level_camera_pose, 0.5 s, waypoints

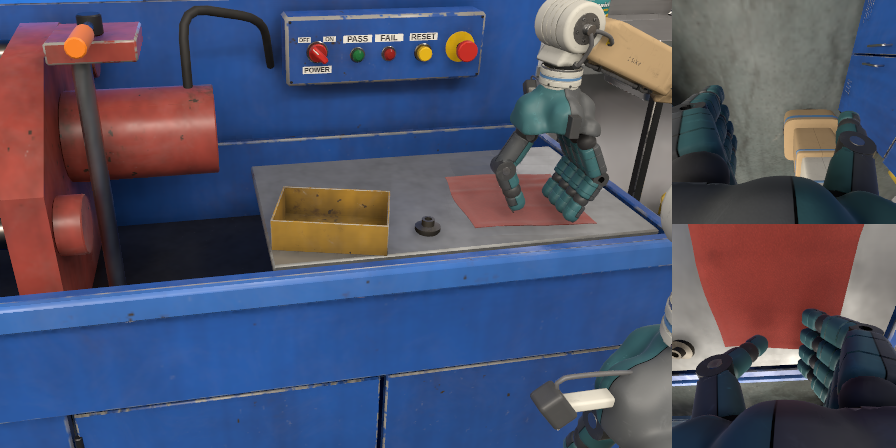R 329 455 972, -1 100 -1, 99 1 10, 47, tips 0 -38 180, 43 35 184, 14 35 184, -14 35 184, -43 35 184. L 243 448 349, 0 100 0, -20 0 98, 156, tips 0 97 180, 43 -93 183, 14 -93 183, -14 -93 183, -43 -93 183. Camera 495, 0 46 89, 100 -1 0
R582614493499600499599501510047t500500500i500500500m500500500r500500500l500500500 L561612337500600500480500598156t500500500i500500500m500500500r500500500l500500500

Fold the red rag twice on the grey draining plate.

R582615493499600499599501510047
